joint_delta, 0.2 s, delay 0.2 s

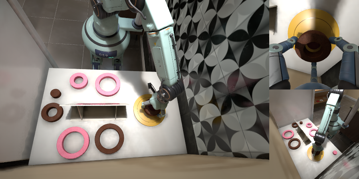R joints -30 36 92 -6 45 -56, 457 271 69, 0 0 -100, 0 100 0, 94, tips 0 -58 147, 46 26 146, -47 26 146. Torso joints 269. Base. Camera 663 33 792, -39 17 -91, 5 98 17

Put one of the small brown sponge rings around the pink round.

R500503501499495501485t500509500i489493499m512493499
